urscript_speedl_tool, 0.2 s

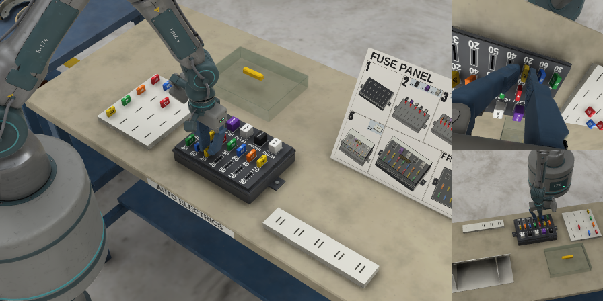R -143 1142 1189, -4 100 2, -76 -4 65, 16. Base. Camera 1221, -6 70 71, 100 8 0

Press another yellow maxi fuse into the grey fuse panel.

speedl(in_tool([-0.012, 0.058, -0.079, 0.00, 0.00, 0.00]), a=5)
rq_move(210)
set_base([0.000, 0.000, 0.00])
